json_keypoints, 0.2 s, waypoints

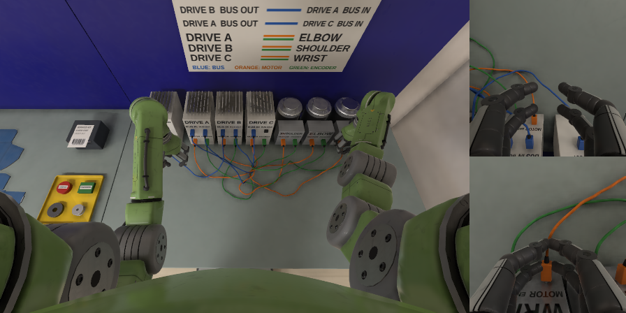R 538 -459 892, -7 0 -100, -2 100 0, 0, tips 19 -2 146, 18 6 148, -18 11 145, -18 -13 145. L 431 213 997, 2 0 -100, 0 100 0, 28, tips 19 22 146, 18 -22 146, -18 -22 147, -18 23 147. Base. Head 0 62. Camera 97 -2 1646, 47 0 -88, 0 -100 0
{"right": {"points": [546.7, -459.3, 1011.8, 538.3, -468.9, 892.0, 537.9, -448.9, 892.1], "thumb": [18.8, -2.5, 146.4], "index": [18.4, 6.5, 147.7], "middle": [-18.4, 10.6, 144.9], "ring": [-18.4, -12.8, 145.5]}, "left": {"points": [428.4, 212.6, 1116.5, 430.8, 236.5, 996.5, 430.8, 188.5, 996.5], "thumb": [18.9, 22.1, 146.2], "index": [18.4, -22.0, 146.2], "middle": [-18.4, -22.3, 146.7], "ring": [-18.4, 22.7, 146.6]}, "base": [0.0, 0.0, 0.000], "head": [0.002, 1.080]}

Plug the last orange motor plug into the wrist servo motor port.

{"right": {"points": [554.9, -459.1, 1014.3, 548.7, -468.7, 894.4, 548.4, -448.7, 894.5], "thumb": [18.2, 29.4, 123.1], "index": [18.4, -39.1, 110.4], "middle": [-18.4, -30.0, 116.0], "ring": [-18.4, 28.6, 116.8]}, "left": {"points": [430.7, 213.0, 1116.0, 431.9, 236.8, 995.9, 431.8, 188.6, 996.0], "thumb": [18.9, 22.1, 146.1], "index": [18.4, -21.9, 146.3], "middle": [-18.4, -22.8, 146.2], "ring": [-18.4, 23.1, 146.1]}, "base": [-0.1, 0.0, 0.000], "head": [0.009, 1.068]}
